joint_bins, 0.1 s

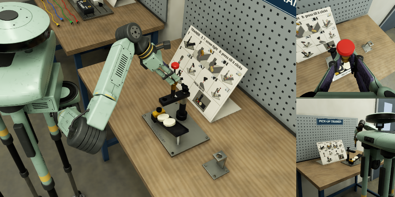R joints 72 115 -43 116 -79 96 59, 655 -16 323, 65 -3 -76, -4 -100 0, 23. Torso joints 603. Base. Camera 469 -876 1037, 8 72 -69, 99 -10 1

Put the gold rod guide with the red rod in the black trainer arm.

127 129 128 134 130 127 133 30 128 128 128 128
